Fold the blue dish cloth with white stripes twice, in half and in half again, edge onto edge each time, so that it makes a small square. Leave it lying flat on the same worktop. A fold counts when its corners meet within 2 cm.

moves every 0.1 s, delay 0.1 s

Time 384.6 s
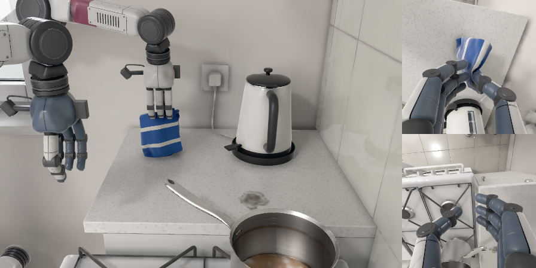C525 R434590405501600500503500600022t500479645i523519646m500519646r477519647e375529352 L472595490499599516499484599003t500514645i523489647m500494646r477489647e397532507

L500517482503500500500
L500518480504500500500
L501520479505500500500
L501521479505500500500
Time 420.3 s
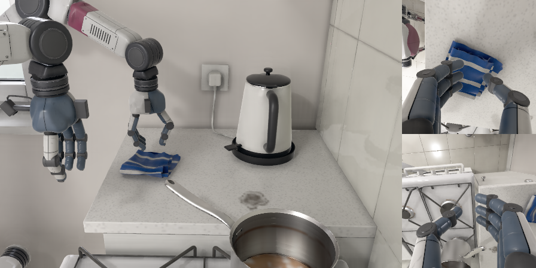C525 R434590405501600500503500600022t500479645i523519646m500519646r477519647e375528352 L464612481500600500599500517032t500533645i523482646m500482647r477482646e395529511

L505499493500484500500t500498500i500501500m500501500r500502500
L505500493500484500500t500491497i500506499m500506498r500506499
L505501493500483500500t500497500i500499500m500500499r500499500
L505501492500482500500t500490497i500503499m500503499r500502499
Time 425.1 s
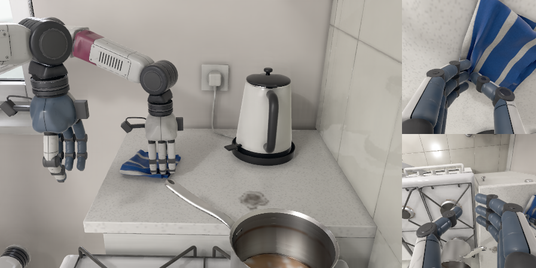C525 R434590405501600500503500600022t500479645i523519646m500519646r477519647e375528352 L474622463500600496493504600001t500511645i523494647m500493647r477495647e401546491

Lt500497499i500501499m500504498r500501499
Lt500493497i500503499m500507497r500503499
Lt500489495i500504498m500509496r500504498
Lt500490496
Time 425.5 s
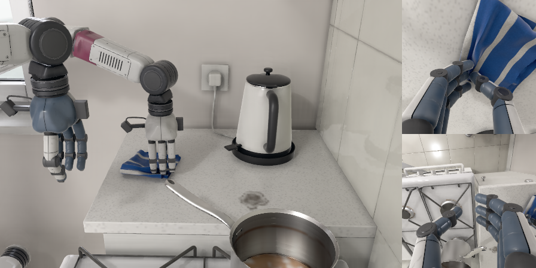C525 R434590405501600500503500600022t500479645i523519646m500519646r477519647e375528352 L474622463500600496493504600000t500510646i523499646m500493648r477500646e401546491

hold
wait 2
Lt500495497i500496501m500505497r500496501
Lt500504498i500486501m500496498r500486501
L501500500t500511499i500481501m500489498r500481501
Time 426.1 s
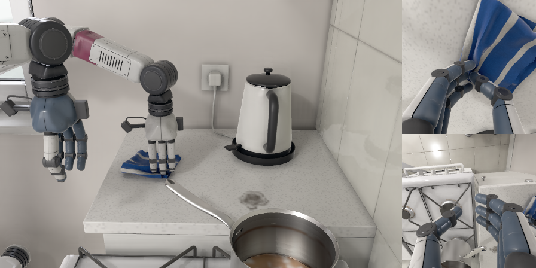C525 R434590405501600500503500600022t500479645i523519646m500519646r477519647e375528352 L474622463500600496493504600000t500510646i523500646m500492648r477501645e401546491

Lt500512500i500484501m500488499r500482501
Li500489501
hold
Li500497500
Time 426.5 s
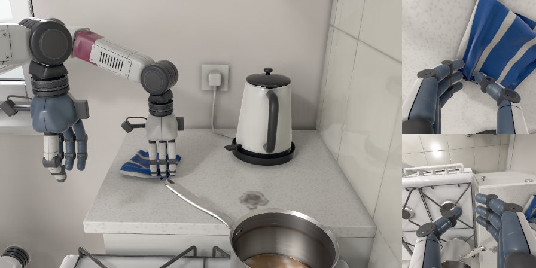C525 R434590405501600500503500600022t500479645i523519646m500519646r477519647e375528352 L475622463500600496493504600021t500520645i523483647m500481646r477482646e401547491

hold
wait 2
L500499500
L500498500
L500495500501500500500
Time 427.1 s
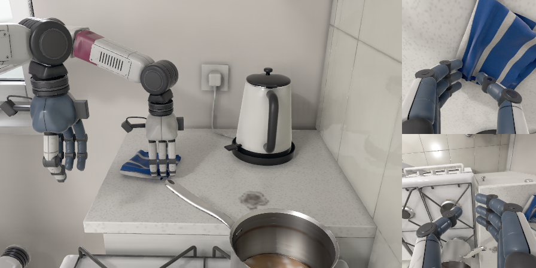C525 R434590405501600500503500600022t500479645i523519646m500519646r477519647e375528352 L475621463500600496493504600024t500522645i523480647m500480646r477480647e401547491

L500493499502500500500
L500492499502500500500
L500492500502500500500
L501492500
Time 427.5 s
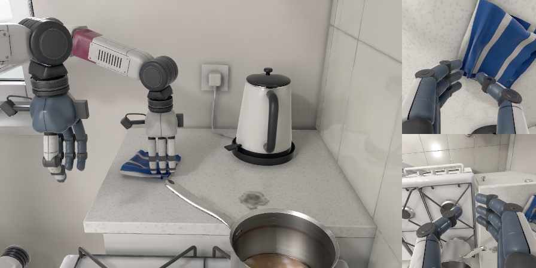C525 R434590405501600500503500600022t500479645i523519646m500519646r477519647e375528352 L475619462500600498493502600024t500522645i523480647m500480647r477480647e401546490

L500494500501500500500
L500495503501502500500e502499505
L501496505500505500500
L502496509500508500500
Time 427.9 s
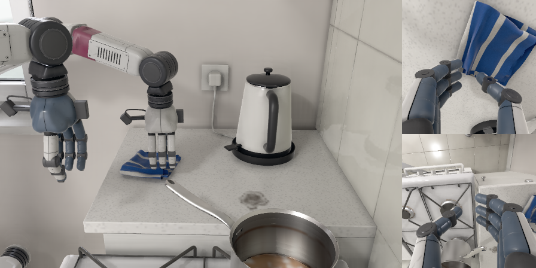C525 R434590405501600500503500600022t500479645i523519646m500519646r477519647e375528352 L475616463500600500495500600024t500522645i523480647m500480647r477480647e401546491

L501497510500509500500
L501497509500509500500
L501498508500507500500
L501499505500504500500
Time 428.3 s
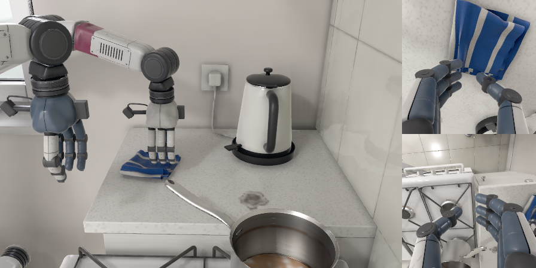C525 R434590405501600500503500600022t500479645i523519646m500519646r477519647e375528352 L475615467500600500508500600024t500522645i523480647m500480647r477480647e401545494

hold
hold
hold
L499502504498503501500
L498503508496506502500
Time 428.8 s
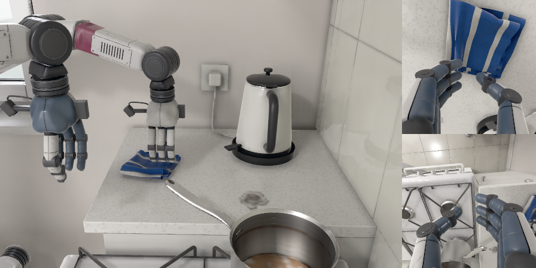C525 R434590405501600500503500600022t500479645i523519646m500519646r477519647e375528352 L476614468500600500510500599024t500522645i523480647m500480647r477480647e401544495

L498504512494508501500
L497505512494509501500
L498505510495507501500
L498506507496505501500
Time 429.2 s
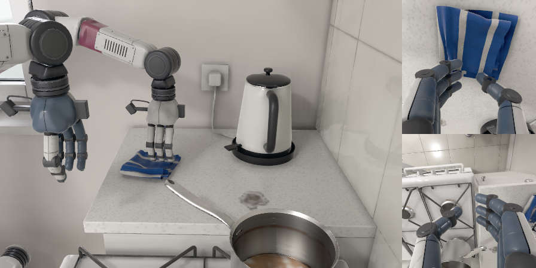C525 R434590405501600500503500600022t500479645i523519646m500519646r477519647e375528352 L475616471499600493519507598024t500522645i523480647m500480647r477480647e402542501

L499508504
L500508502
L500508500
L500508500500501500500
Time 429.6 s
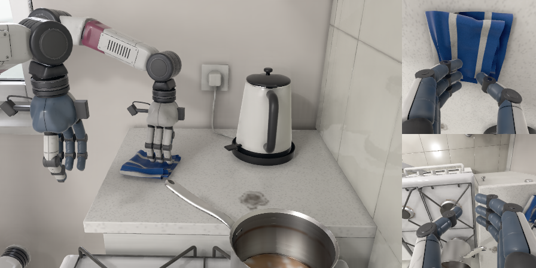C525 R434590405501600500503500600022t500479645i523519646m500519646r477519647e375528352 L474619474497599489525512596024t500522645i523480647m500480647r477480647e402542504

L500507500
L500505500500500500500
hold
hold
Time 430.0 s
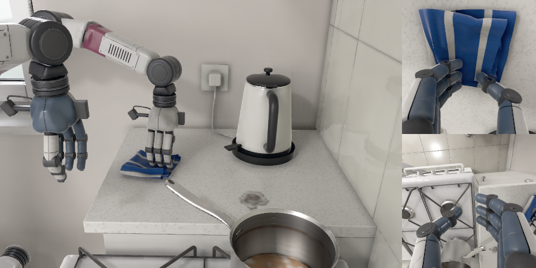C525 R434590405501600500503500600022t500479645i523519646m500519646r477519647e375528352 L474622474497599489526512596024t500522645i523480647m500480647r477480647e403544504

hold
hold
L500501499501500500500
L500502499503500499500
L500502499503500499500
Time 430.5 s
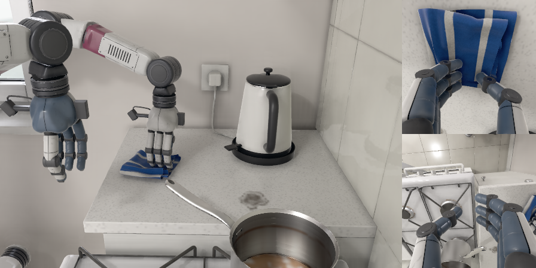C525 R434590405501600500503500600022t500479645i523519646m500519646r477519647e375528352 L474622474497599490526510596024t500522645i523480647m500480647r477480647e403544504

L500502500503500499500
hold
hold
Li500490500m500489500r500490500
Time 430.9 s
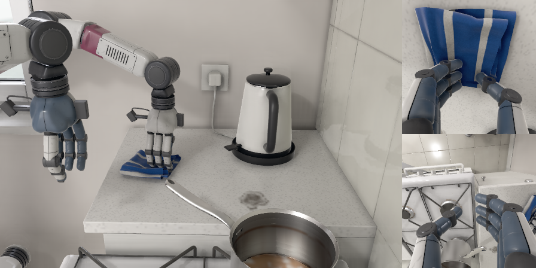C525 R434590405501600500503500600022t500479645i523519646m500519646r477519647e375528352 L474622474498600494526506596024t500521645i523480647m500480647r477480647e402543502

Li500488501m500487501r500488501
Li500487501m500487501r500487501
Li500487500m500487500r500487500
Li500488499m500488499r500488499
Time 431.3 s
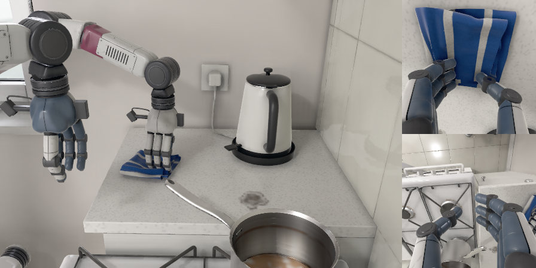C525 R434590405501600500503500600022t500479645i523519646m500519646r477519647e375528352 L474622474498600494526506596037t500521645i523468648m500467647r477468648e402543502

Li500490499r500489499
hold
Lm500497500
hold
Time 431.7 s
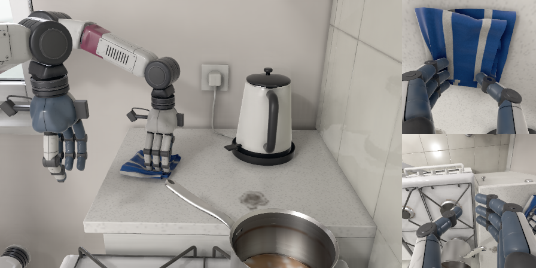C525 R434590405501600500503500600022t500479645i523519646m500519646r477519647e375528352 L474622474498600494526506596045t500521645i523457647m500458646r477456647e402543502

hold
L500502500501500500500
L500503499503500500500
hold
hold
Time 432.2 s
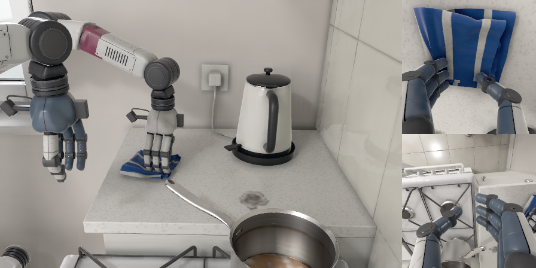C525 R434589405501600500503500600022t500479645i523519646m500519646r477519647e375528352 L474623474499600496526504597045t500521645i523456647m500458647r477456646e402543501

hold
Li500490500m500490500r500490500
L500502500i500487500m500486500r500488500
Li500488500r500489500
Li500491500m500490500r500491500
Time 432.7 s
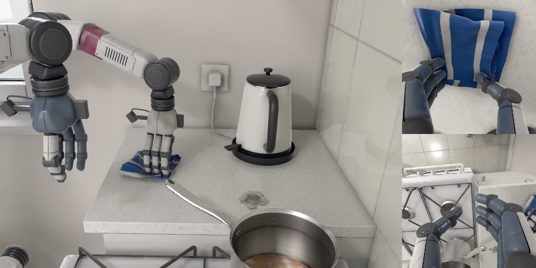C525 R434590405501600500503500600022t500479645i523519646m500519646r477519647e375528352 L474623474499600497526504597054t500520644i523447647m500449647r477447647e402544500

Li500494500m500491500
hold
Lm500492499
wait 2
L500501500499500500500
L500501500498500500500
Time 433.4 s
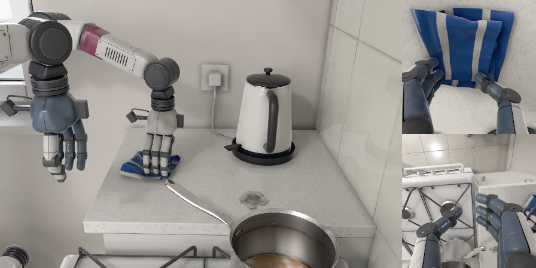C525 R434590405501600500503500600022t500479645i523519646m500519646r477519647e375528352 L474623474499600497526504597054t500518644i523440647m500446648r477440647e402544500

L500501500498500501500
hold
L500502500
hold
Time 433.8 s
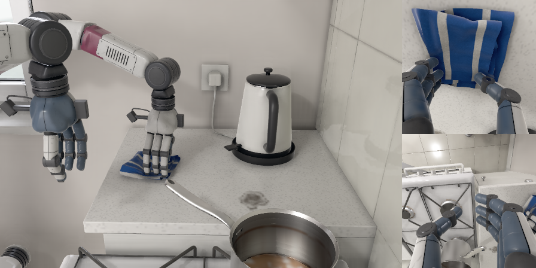C525 R434590405501600500503500600022t500479645i523519646m500519646r477519647e375528352 L474623474498600495526506596054t500518644i523440647m500446648r477440647e403544501

Li500495500m500490499r500496500
Li500497501m500494500r500497501
Li500497501m500494500r500497501
Li500496501m500493500r500497501
Li500495500m500492500r500495500
Li500494499m500491499r500495499
Li500493498m500491499r500494499
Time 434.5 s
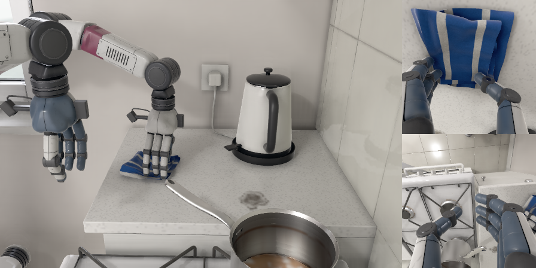C525 R434590405501600500503500600022t500479645i523519646m500519646r477519647e375528352 L474623474498600495526506596057t500518644i523432648m500444649r477433648e403544501

Li500493498m500493499r500494499
Lm500494499r500495499
Lm500494499r500496499
Lm500495499
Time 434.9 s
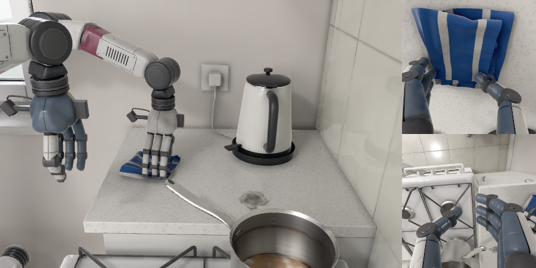C525 R434590405501600500503500600022t500479645i523519646m500519646r477519647e375528352 L474623474498600495526506596069t500519644i523425646m500433647r477426646e403544501

Lm500495499
Lm500495499
Lm500495499
hold
L500501500
L500500500
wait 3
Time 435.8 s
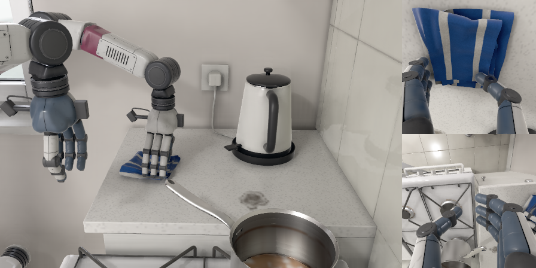C525 R434590405501600500503500600022t500479645i523519646m500519646r477519647e375528352 L474622474498600495526506596079t500520644i523424646m500424646r477424646e403544501

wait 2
L500486499502498499500
L499471498503497499500
L498465497504497499500
L498471497503497499500
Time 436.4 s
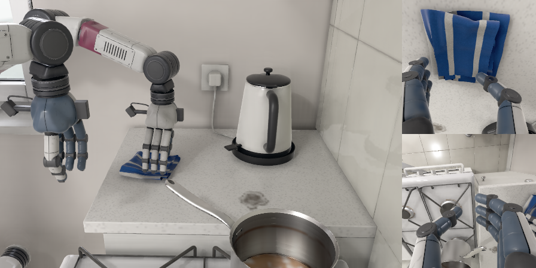C525 R434590405500600500503500600022t500479645i523519646m500519646r477519647e375528352 L474619474499600496524504597080t500521645i523424646m500424646r477424646e401541500

L500484498502498499500
L500494500
hold
L500500500
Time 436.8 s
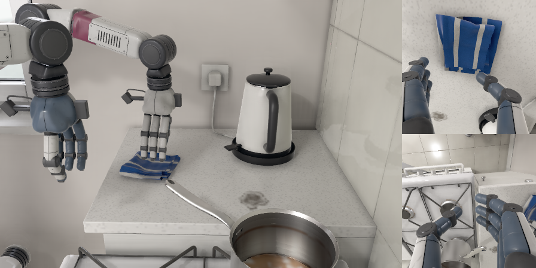C525 R434590405501600500503500600022t500479645i523519646m500519646r477519647e375528352 L474608473500600500521500598080t500522645i523424646m500424646r477424646e399538498

Lt500522502i500506501m500507501r500506501
L499501501500504500500t500536500i500514501m500514501r500514501
L498501503500509500500t500532499m500513500
L497500504500512500500i500511500m500511500r500511500
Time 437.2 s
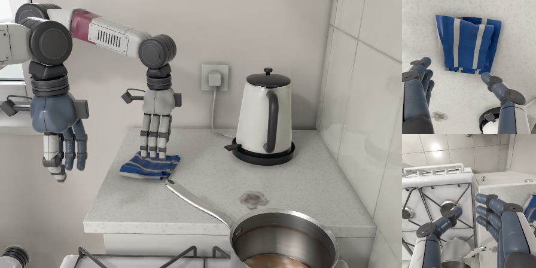C525 R434590405501600500503500600022t500479645i523519646m500519646r477519647e375528352 L473608473500600500523500597088t500537647i523431647m500431647r477431647e399538498

L497499504500515501500t500509499i500499500m500499500r500499500
L496500504500517501500t500493500i500503501m500503501r500503501
L496500505500518500500t500502500i500504500m500505500r500504500
L496500506500519500500i500503499m500504499r500503499
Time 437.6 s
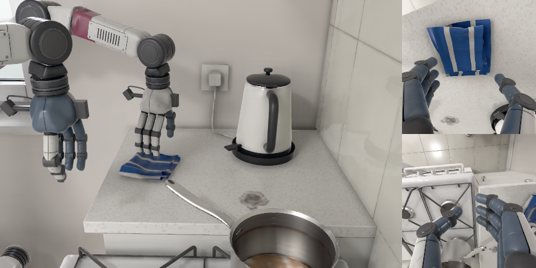C525 R434590405501600500503500600022t500479645i523519646m500519646r477519647e375528352 L472608475500600500543500590099t500555646i523438647m500438647r477438647e398536501

L495500506500519500500i500502499m500503499r500502499
L495500505500519500500t500501500m500501500
L496500505500518500500t500488500i500506501m500507501r500506501
L496500505500517500500t500500499i500502500m500501500r500502500
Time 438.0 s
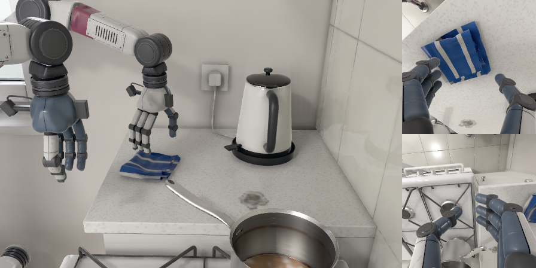C525 R434590405501600500503500600022t500479645i523519646m500519646r477519647e375528352 L470608477500600500566500575096t500557646i523443647m500444646r477442647e397533505

L495500505500517500500t500495500i500504500m500504500r500504500
L495501505500517500500t500506500i500499500m500498500r500499500
L495501505500517501500t500505500r500499500
L496501505500517501500i500498500
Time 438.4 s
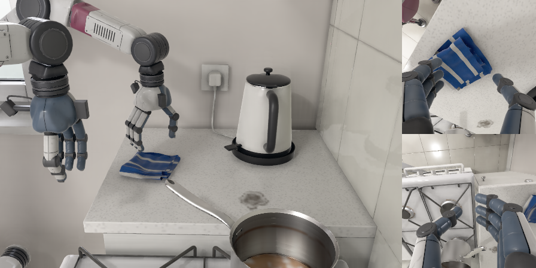C525 R434590405501600500503500600022t500479645i523519646m500519646r477519647e375528352 L468608479500600500582500558088t500552645i523446647m500447647r477446647e396531509

L495501505500517500500
L495501505500517500500
L495501505500516500500
L496502505500515500500
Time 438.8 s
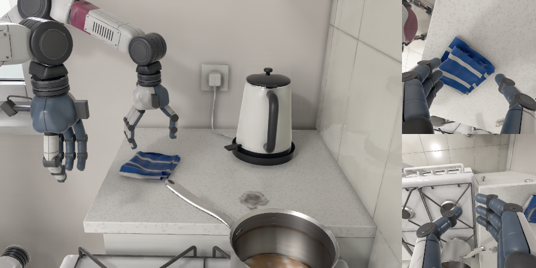C525 R434590405501600500503500600022t500479645i523519646m500519646r477519647e375528352 L466609481500600500594500535094t500557645i523445647m500445647r477445647e396530512

L496503504500515500500
L496503504500515500500
L495504504500514500500
L495505503500514500500
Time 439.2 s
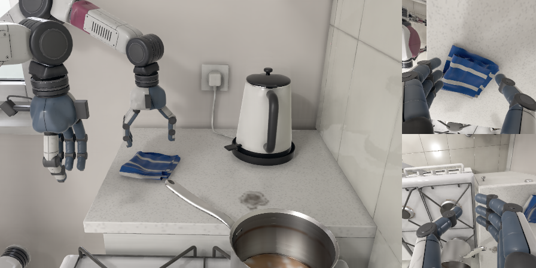C525 R434590405501600500503500600022t500479645i523519646m500519646r477519647e375528352 L464610483500600500599500510094t500557645i523445647m500445647r477445647e395529516

L495506503500514500500
L497505503500511500500
L498503502500507500500
L499502500
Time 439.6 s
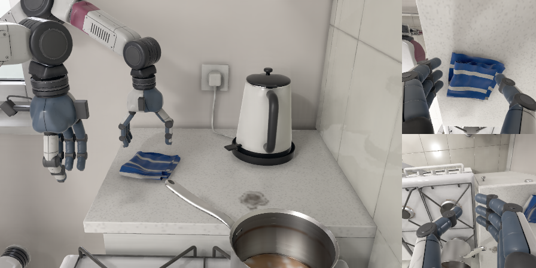C525 R434590405501600500503500600022t500479645i523519646m500519646r477519647e375528352 L462612485500600500600500491094t500557645i523445647m500445647r477445647e395529519

L499501500
hold
hold
Le500499496
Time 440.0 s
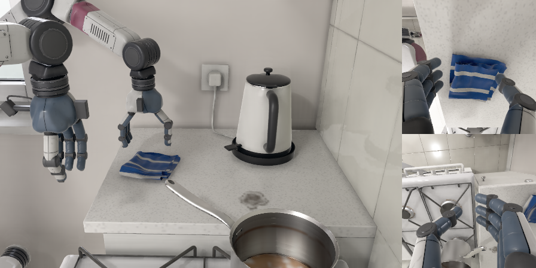C525 R434590405501600500503500600022t500479645i523519646m500519646r477519647e375528352 L462613485500600500599500488094t500557645i523445647m500445647r477445647e395529520

Le498496489
Le494492480
Le494492475
Le493493474
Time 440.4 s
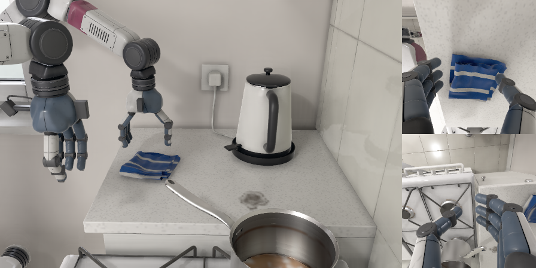C525 R434590405501600500503500600022t500479645i523519646m500519646r477519647e375528352 L462613485500600500599500488094t500557645i523445647m500445647r477445647e394527515

Le494495476
hold
hold
hold
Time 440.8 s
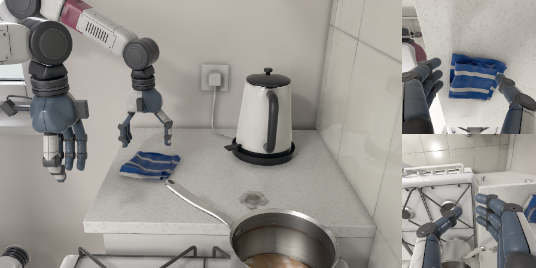C525 R434590405501600500503500600022t500479645i523519646m500519646r477519647e375528353 L462612485500600500599500488094t500557645i523445647m500445647r477445647e391525507

hold
hold
L498501500500500501500t500494500i500505500m500505500r500505500
L495502500500500502500t500487500i500511500m500511500r500511500
L493504499500499503500i500511500m500511500r500511500e501501505
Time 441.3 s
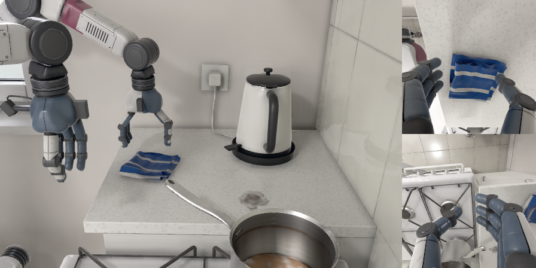C525 R434590405501600500503500600022t500479645i523519646m500519646r477519647e375528353 L462613485500600500599500488093t500556645i523445647m500446647r477446647e391525507

L493504499500499503500i500511500m500511500r500511500e501501507
L493505499500499503500i500511500m500511500r500511500e504503506
L493505499500499503500t500496500i500512500m500512500r500512500e502502506
L494507500t500494500i500512500m500512500r500512500e502502506
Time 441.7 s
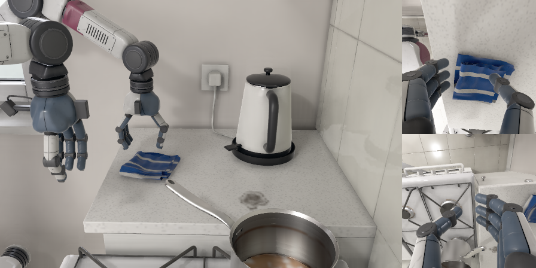C525 R434590405501600500503500600022t500479645i523519646m500519646r477519647e375528352 L459614485496600500599504489070t500546646i523458647m500458647r477458647e392526509

L496506500500499502500t500492500i500512500m500512500r500512500e503503506
L498506500t500489500i500513500m500513500r500513500e505505506
L500506500t500488500i500512500m500511500r500512500e503504507
L500507500t500487499i500506499m500506499r500506499e502503505
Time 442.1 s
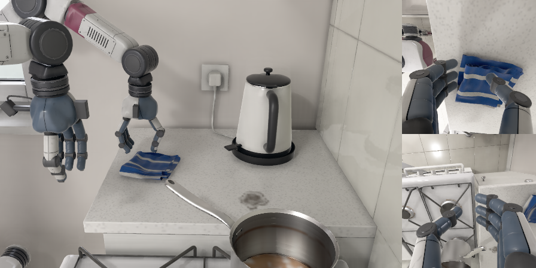C525 R434589405501600500503500600022t500479645i523519646m500519646r477519647e375528352 L457617484493600500599507491046t500538646i523474647m500475647r477474647e393527511

L500508500t500487499i500504499m500504499r500504499e503504505
L500507499t500496499i500503499m500503499r500503499e503504506
L500507500t500490496i500507498m500507498r500507498e504505506
L500505500t500495500i500501500m500501500r500501500e503504506
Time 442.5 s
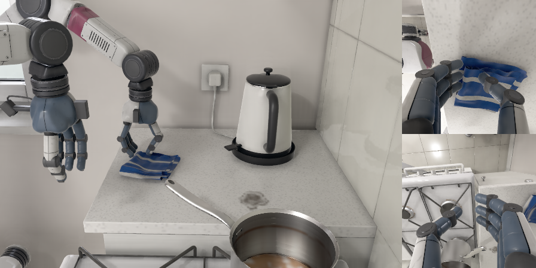C525 R434590405501600500503500600022t500479645i523519646m500519646r477519647e375528352 L457620484493600500599507491026t500525645i523481646m500482646r477482646e395529514

L500503500t500497501i500499501m500499501r500499501e502503506
L500502500t500499501
Lt500495498i500503499m500503499r500503499
Lt500487496i500508498m500508498r500508498
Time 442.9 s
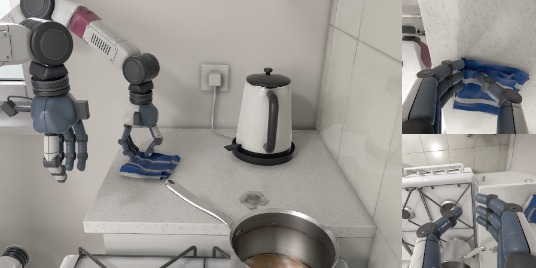C525 R434590405500600500503500600022t500479645i523519646m500519646r477519647e375528352 L457622484493600500599507491020t500521645i523483646m500483646r477483646e396530516

Lt500488496i500508498
Lt500494498i500505499
Lt500499500i500502500m500502500r500502500
Lt500503502i500500501
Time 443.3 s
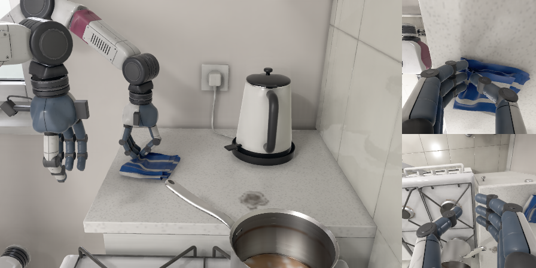C525 R434590405500600500503500600022t500479645i523519646m500519646r477519647e375528352 L457622484493600500599507491003t500510641i523490645m500490645r477490645e396530516

L500500500t500504502i500499501m500499501r500499501
Lm500512494
hold
hold
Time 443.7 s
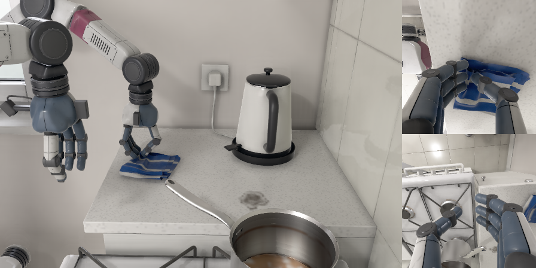C525 R434590405501600500503500600022t500479645i523519646m500519646r477519647e375528353 L457622484493600500599507491003t500513643i523490645m500493644r477490645e396530516

hold
hold
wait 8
L500500502
L500500503
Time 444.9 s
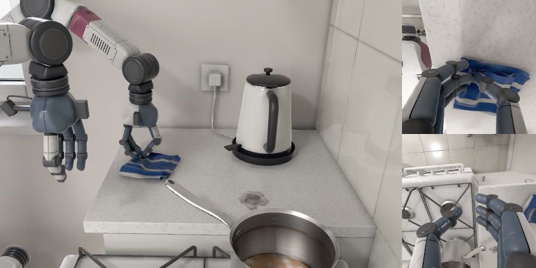C525 R434590405501600500503500600022t500479645i523519646m500519646r477519647e375528352 L457622484493600500599507491000t500516644i523490645m500498641r477490646e396530516

L501500505
L501499505
L501499505
L500500503
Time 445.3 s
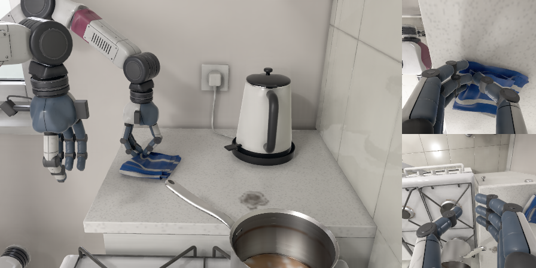C525 R434590405501600500503500600022t500479645i523519646m500519646r477519647e375528352 L457621486493600500599507491000t500516644i523490645m500498641r477490646e396530517

L500500502
hold
L500500500
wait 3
R506504509
